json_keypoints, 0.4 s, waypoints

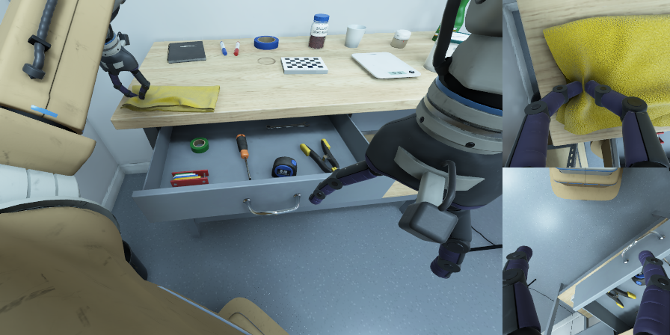R 284 12 258, 0 0 -100, 0 100 0, 126, tips 0 -74 146, 0 74 147. L 353 684 173, 22 17 -96, 62 -79 0, 1, tips 0 6 145, 0 -11 146. Camera 97 52 496, 53 42 -74, 62 -79 0
{"right": {"points": [284.1, 11.9, 377.7, 283.8, -61.4, 257.8, 283.7, 84.7, 257.5], "thumb": [0.0, -74.4, 146.1], "index": [0.0, 73.6, 146.7]}, "left": {"points": [327.4, 664.1, 288.4, 360.0, 675.8, 173.0, 346.9, 692.4, 173.0], "thumb": [0.0, 6.4, 145.3], "index": [0.0, -11.4, 146.2]}}

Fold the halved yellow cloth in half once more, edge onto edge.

{"right": {"points": [284.0, 12.0, 377.7, 283.8, -61.2, 257.8, 283.7, 84.9, 257.6]}, "left": {"points": [330.5, 660.5, 303.6, 362.5, 672.5, 188.1, 350.1, 688.2, 188.1], "thumb": [0.0, -18.5, 130.1], "index": [0.0, 25.2, 122.6]}}
